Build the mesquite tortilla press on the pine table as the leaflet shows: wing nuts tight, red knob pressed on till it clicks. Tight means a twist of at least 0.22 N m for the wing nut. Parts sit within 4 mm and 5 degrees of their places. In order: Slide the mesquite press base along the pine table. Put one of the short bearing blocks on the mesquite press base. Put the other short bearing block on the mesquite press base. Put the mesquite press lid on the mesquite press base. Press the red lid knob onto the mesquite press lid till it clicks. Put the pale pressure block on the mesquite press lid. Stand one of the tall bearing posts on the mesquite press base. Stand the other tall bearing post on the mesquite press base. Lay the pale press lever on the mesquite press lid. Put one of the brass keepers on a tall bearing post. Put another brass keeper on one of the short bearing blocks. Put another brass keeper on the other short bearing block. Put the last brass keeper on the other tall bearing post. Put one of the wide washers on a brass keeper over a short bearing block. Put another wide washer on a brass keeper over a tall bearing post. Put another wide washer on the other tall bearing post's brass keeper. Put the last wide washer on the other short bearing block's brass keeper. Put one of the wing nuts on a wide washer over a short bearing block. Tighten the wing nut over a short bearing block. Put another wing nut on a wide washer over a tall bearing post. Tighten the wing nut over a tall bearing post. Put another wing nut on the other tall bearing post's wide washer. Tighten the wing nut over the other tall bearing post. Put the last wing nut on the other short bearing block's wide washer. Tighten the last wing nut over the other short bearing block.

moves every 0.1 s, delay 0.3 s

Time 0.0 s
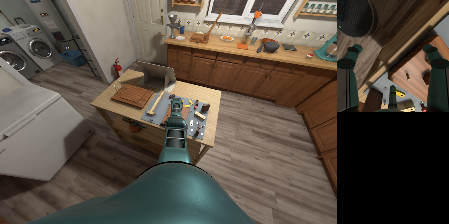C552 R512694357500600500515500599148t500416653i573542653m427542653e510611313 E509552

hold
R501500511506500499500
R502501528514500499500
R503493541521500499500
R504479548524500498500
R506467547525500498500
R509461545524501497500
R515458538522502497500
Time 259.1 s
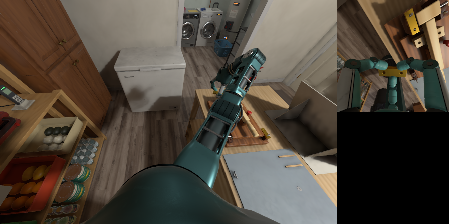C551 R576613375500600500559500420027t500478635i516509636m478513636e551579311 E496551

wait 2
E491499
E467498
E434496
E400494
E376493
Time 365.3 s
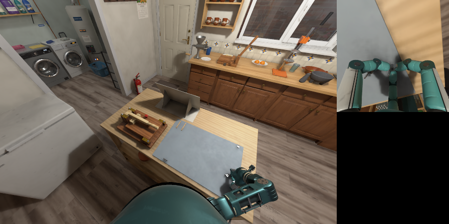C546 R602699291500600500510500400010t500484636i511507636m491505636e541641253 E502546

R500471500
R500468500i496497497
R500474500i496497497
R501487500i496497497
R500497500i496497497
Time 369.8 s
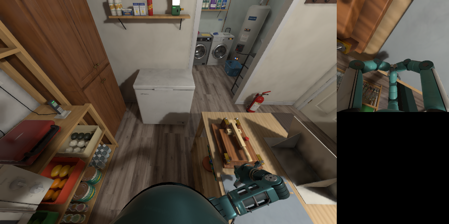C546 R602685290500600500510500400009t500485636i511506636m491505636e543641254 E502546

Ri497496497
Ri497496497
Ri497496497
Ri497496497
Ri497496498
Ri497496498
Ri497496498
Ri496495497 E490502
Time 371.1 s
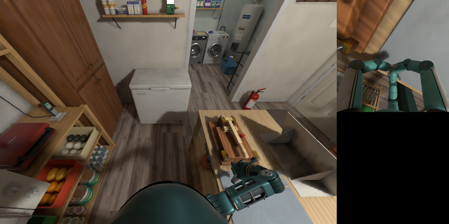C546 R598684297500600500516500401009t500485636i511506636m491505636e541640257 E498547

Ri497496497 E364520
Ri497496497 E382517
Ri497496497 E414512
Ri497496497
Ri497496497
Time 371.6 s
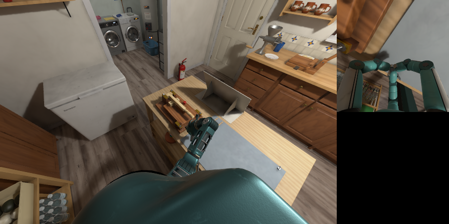C552 R537683343500600500573500432009t500485636i511506636m491505636e516638275 E460552

Ri497496497
Ri497496498
Ri497496498
Ri497496498
Ri496495497
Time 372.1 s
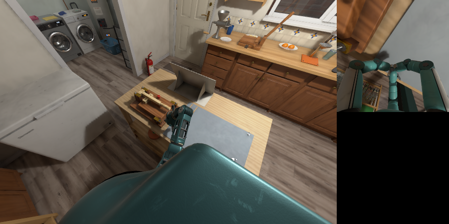C554 R510682348500600500587500450009t500485636i511506636m491505636e505638278 E447554

R496496502500498500500i496495497
R487485507500494500500i497496497
R474477514500487500500i497496497
R458479522500480500500i497496497
R450486524500476500500i497496497
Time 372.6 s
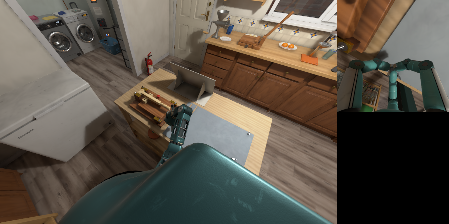C554 R509681348500600500588500452009t500485636i511506636m491505636e505638278 E447554

R452492521500478500500i497496497
R466495514500485500500i497496497
R483498506500492501500i497496497
R496499501i497496497
Ri497496497
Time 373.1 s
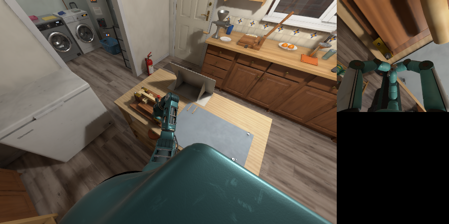C554 R488673358501600500599499485009t500485636i511506636m491505636e499630291 E447554

Ri497496497
R500502500i497496498
R501507500501501500500i497496498
R502511500i497496498
R502510500i496496497
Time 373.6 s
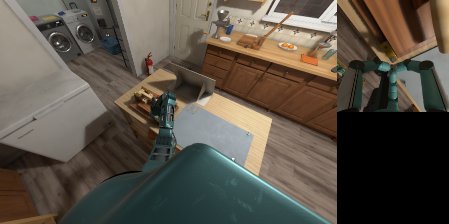C554 R485672359500600500599500489009t500485636i511506636m491505636e497628293 E447554

R501508501i496495497
R500507500i497496497
R500507500i497496497
Ri497496497
Ri497496497
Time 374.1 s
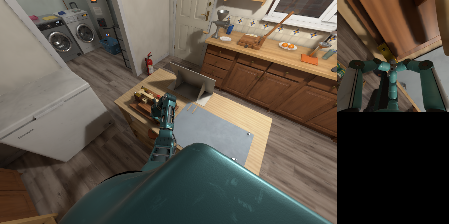C554 R486677360500600500599500488009t500485636i511506636m491505636e497629292 E447554

Ri497496497
Ri497496497
R500500500i497496497
R500503500i497496497
R500505500i497496498
R500505500i497496498m501499499
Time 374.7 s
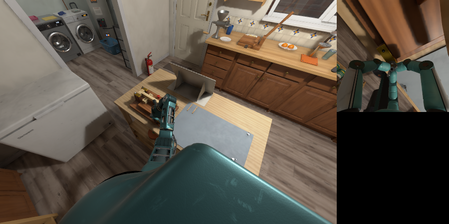C554 R486678360500600501599500488009t500485636i511506636m491505636e497629292 E447554

R500504500500504500500i497496498
R499502500500514500500i497496497
R499501499500523500500i497496497
R499501499500527500500i497496497
R499501499500527500500i497496497
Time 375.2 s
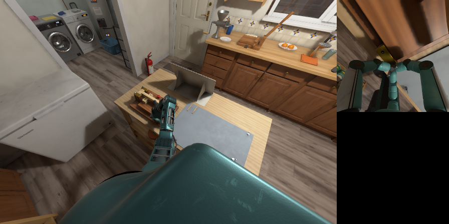C554 R486680360500600500599500484009t500485636i511506636m490506636e497630292 E447554

R499500500500527500500i497496497m501499499
R499500500500527500500i497496497m501499499
R499501500500528500500i497496497m501499499
R499500500500523500500t500503499i497496498
R499500500500513500500t500502499i498497499m501499500
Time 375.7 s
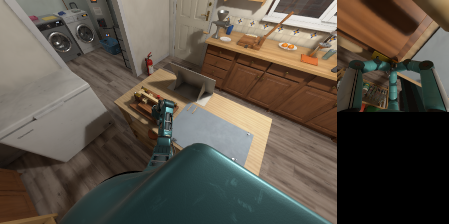C554 R485680359500600500580500441009t500485636i511506636m490506636e496635285 E447554

Ri498497499m500499500
Ri498497498
Ri497497498
Ri498498499
Rt500501500i500499500
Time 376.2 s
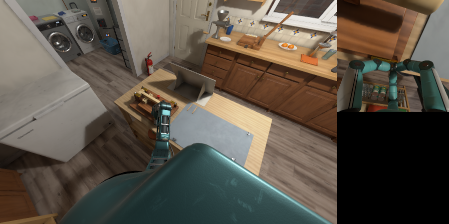C554 R485680359500600500562500422010t500485636i511506636m490506636e494637281 E447554

Rt500499500i501500500m499500500
Rt500498500i501501500m498501500
Rt500497500i502501500m497501500
Rt500497500i502501500m497502500
Rt500493500i508505500m491505500
Rt500489500i512507500m487507500
Rt500486504i515509503m485509503
Rt500486509i516509510m484509510
Rt500483515i515509515m485509515
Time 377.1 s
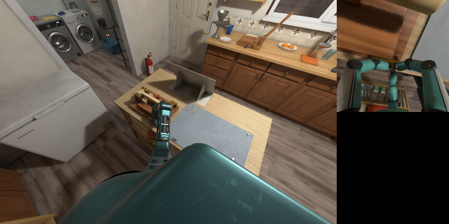C554 R485681359500600500562500422019t500480636i515509636m486508636e494637281 E447554

Rt500480512i516509512m486508511
Rt500476509i512507506m488507506
R499507500499500499500t500475505
Rt500480501m496502501
hold
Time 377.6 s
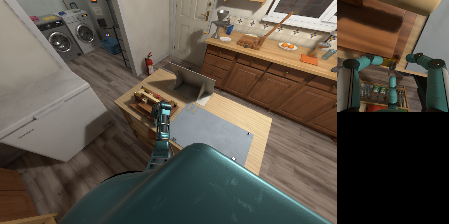C554 R485679360499600501562502422067t500464647i539523651m462522650e494637282 E447554

hold
Rt500494501
R500505499
R499501499t500496502
R499496499t500497502
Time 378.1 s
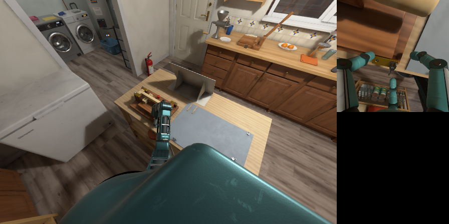C554 R485679360499600503562503422090t500445650i546526652m455526652e494637281 E447554

R500491499t500500501
R503488497t500503501
R507488493t500506500
R509491491
R508495491t500504500
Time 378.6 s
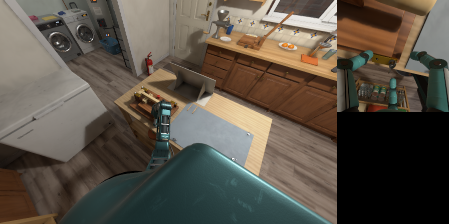C554 R485677359500600501562501422093t500441652i546526652m455526652e494637280 E447554

R508498492
R508501492t500501500
R508503493
R507505494
R505505495
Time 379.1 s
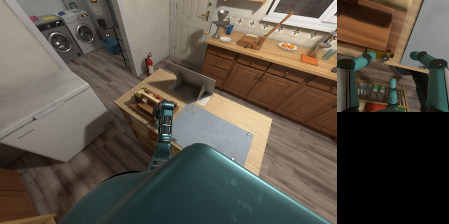C554 R489673355500600501562501422089t500447653i546526652m455526652e495638279 E447554

R502504497
R502502500
R505501501
R509501501
R511500499
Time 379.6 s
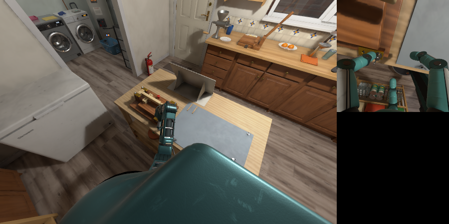C554 R492675352500600501562500422089t500447652i546526652m455526652e496639276 E447554

R511500496
R510500494t500503500
R507500492t500504500
R504500490t500505500
R501500490
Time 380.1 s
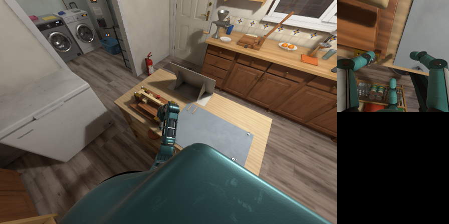C554 R496675352500600501562501422091t500444652i546526652m455526652e498639276 E447554

R497500491t500506500
R494500492
R491500493
R489500494
R488500496
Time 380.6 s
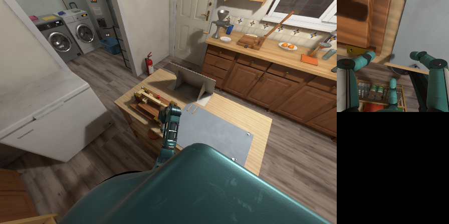C554 R498675348500600501562500422089t500447653i546526652m455526652e498641273 E447554

R487500498
R488500501t500498500
R488500505t500497500
R490500508t500495500
R493500510t500494500
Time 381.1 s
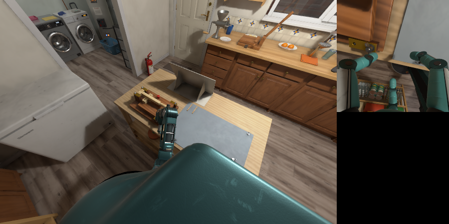C554 R493675346500600500562500421086t500452652i546526652m455526652e496642271 E447554

R497500510t500493500
R500500510
R504500510t500494500
R508500509t500495500
R510499508t500495500
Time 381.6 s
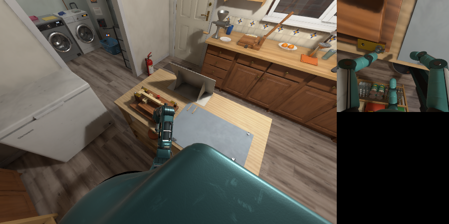C554 R489676349500600500562500422087t500450652i546526652m455526652e495641274 E447554

R512499506
R513500504t500499500
R513500502
R512499499t500503500
R511499496t500505500
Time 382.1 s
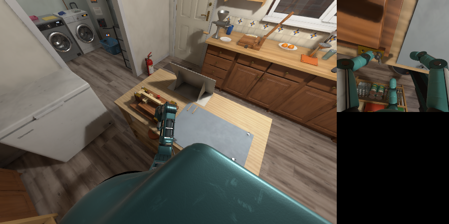C554 R493676352500600500563500422091t500443652i546526652m455526652e497640276 E447554

R509500493t500506500
R506500491t500507500
R503500490t500508500
R499500490t500508500
R495500490t500508500
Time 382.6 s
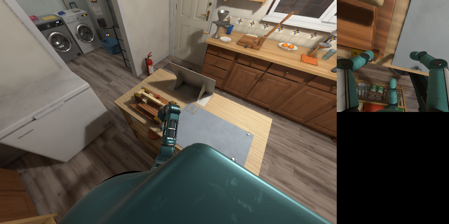C554 R497676351500600501562501422092t500442652i546526652m455526652e499640275 E447554

R492500492
R490501494
R489500496
R488500498t500500501
R488500501t500498501
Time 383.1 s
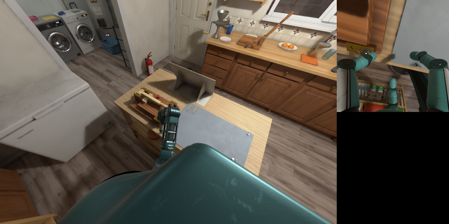C554 R496676347500600501562500422087t500450652i546526652m455526652e497642272 E447554

R489500504t500496501
R490500506t500494500
R493500508t500493500
R496500510t500493500
R500500511t500493500
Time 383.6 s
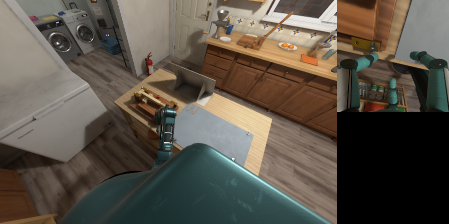C554 R491676347500600500562500421085t500453653i546526652m455526652e496642271 E447554

R502500509
R503500506t500494499
hold
Rt500497500
hold
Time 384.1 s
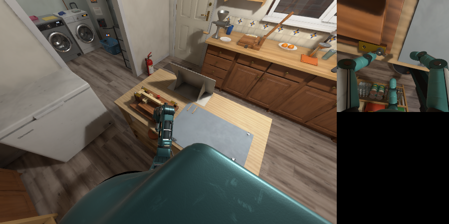C554 R490676350500600500562500422089t500448653i546526652m455526652e496640275 E447554

hold
R504500503t500500501
R507500505t500501500
R510500506
R512500504
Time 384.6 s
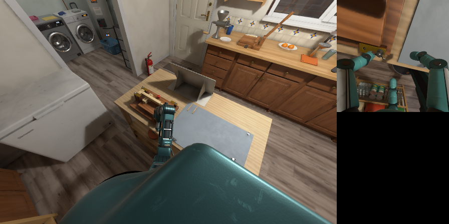C554 R490676351500600500563500422090t500445652i546526652m455526652e496640275 E447554

R513500502t500501499
R513500499t500503500
R512500496t500504500
R510500493t500505500
R506500491t500506500
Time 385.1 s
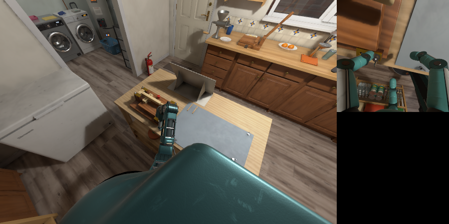C554 R494676353500600501563500422091t500443652i546526652m455526652e498639276 E447554

R503501490t500507500
R500501490t500507500
R496500490t500506500
R493500492
R490500493
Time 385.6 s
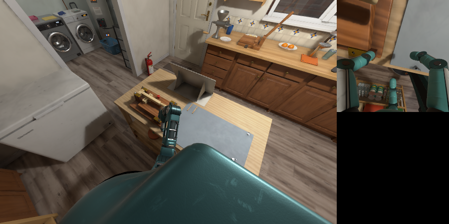C554 R498676350500600501562501422090t500445652i546526652m455526652e499640274 E447554

R489500495
R488500497t500501500
R488500500t500498500
R488500502t500497500
R489500505t500495500
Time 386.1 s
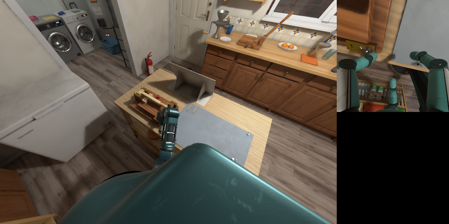C554 R495676346500600501562500421086t500451652i546526652m455526652e497642271 E447554

R491500508t500494500
R494500510t500494500
R497500510t500493500
R501500510
R505500510t500494500
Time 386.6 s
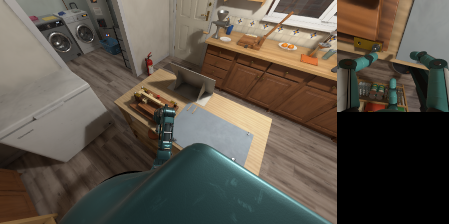C554 R490676347500600500562500422086t500452652i546526652m455526652e495642272 E447554

R508499509
R511499508
R512499506
R513500504
R513500501t500501500
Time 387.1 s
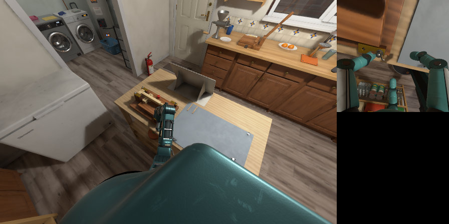C554 R491676351500600500563500422090t500446652i546526652m455526652e496640275 E447554

R513499498t500503501
R511499495t500505501
R508500492t500507500
R505500491t500508500
R501500490t500508500
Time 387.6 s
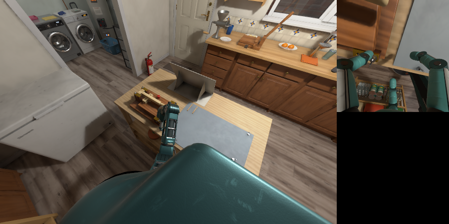C554 R496676352500600500563500422093t500441652i546526652m455526652e498640276 E447554

R497500491t500507500
R494500492t500506500
R492500493
R490500494
R488500496
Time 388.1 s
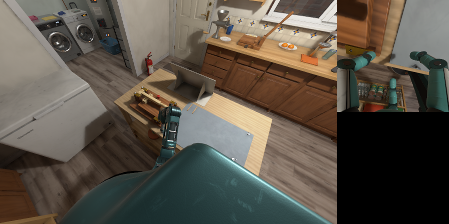C554 R497676348500600501562500422089t500447653i546526652m455526652e498641273 E447554

R487500499
R488500502t500498499
R489500505t500496499
R491500507t500494500
R493500509t500493500
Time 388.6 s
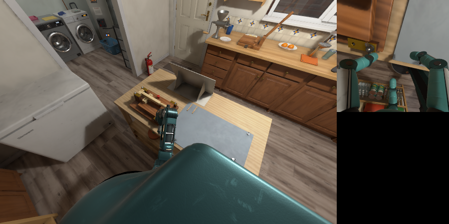C554 R493676346500600500562500421085t500453653i546526652m455526652e496642271 E447554

R497500511t500493501
R500500511t500493500
R504500510t500493500
R508499509t500495500
R510499508
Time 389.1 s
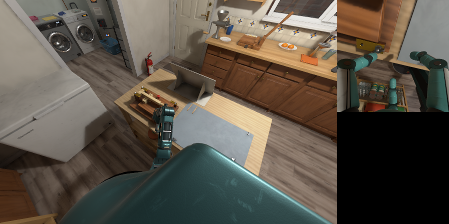C554 R489676349500600500562500422087t500450652i546526652m455526652e495641273 E447554

R512500506t500498501
R513500504
R513499501
R512499498t500504500
R511499496t500506500
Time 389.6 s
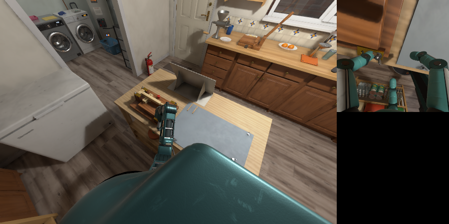C554 R493677352500600500563500422091t500443652i546526652m455526652e497640276 E447554

R508497496t500507500
R506494498t500509500
R504489498t500510499
R503486498t500511499
R502489498t500512499
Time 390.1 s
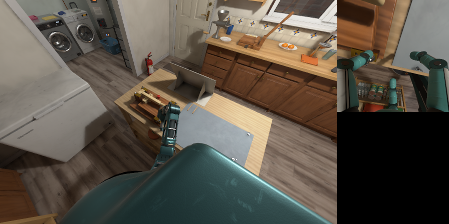C554 R497676351500600501563500422093t500441653i546526652m455526652e499640275 E447554

Rt500506500
Rt500498500
Rt500495500
hold
hold
